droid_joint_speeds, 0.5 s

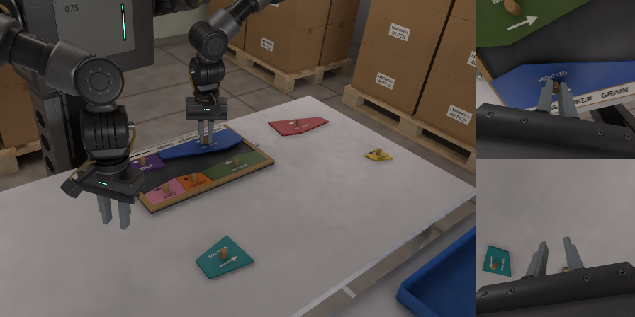R joints 112 23 -125 85 -65 22 -147, 596 -242 99, 0 0 -100, -88 -47 0, 28. L joints 111 16 -126 129 -56 -2 -22, 400 156 36, 1 2 -100, -61 -79 -2, 12. Torso joints 705. Base. Camera 1181 -538 691, -56 60 -57, 69 72 8

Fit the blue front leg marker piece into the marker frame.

[0.00, 0.00, 0.00, 0.00, 0.00, 0.00, 0.00, 0.74, -0.02, -0.02, 0.00, -0.01, 0.00, -0.02, 0.02, 1.00, 0.000, 0.000, 0.000, 0.000]
